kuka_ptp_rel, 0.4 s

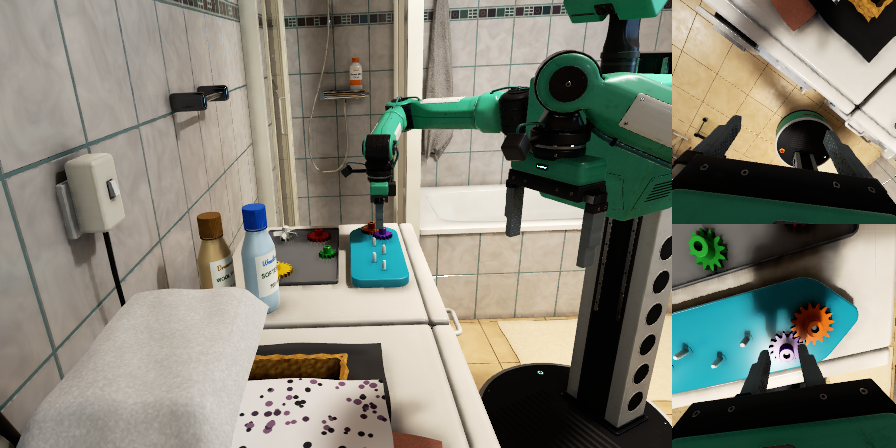R joints 78 71 -87 122 -98 85 -99, 466 -351 74, 0 0 -100, -51 -86 0, 37. L joints 86 50 -63 97 -90 114 -133, 592 313 276, 0 0 -100, 0 -100 0, 110. Torso joints 609. Camera 1095 729 533, -39 -85 -35, -90 43 -4

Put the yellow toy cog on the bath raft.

R: PTP_REL {A1 2.94, A2 -9.05, A3 -0.05, A4 -14.16, A5 2.06, A6 1.53, A7 -5.28}
L: PTP_REL {A1 0.04, A2 0.03, A3 0.04, A4 0.08, A5 0.05, A6 0.05, A7 0.07}
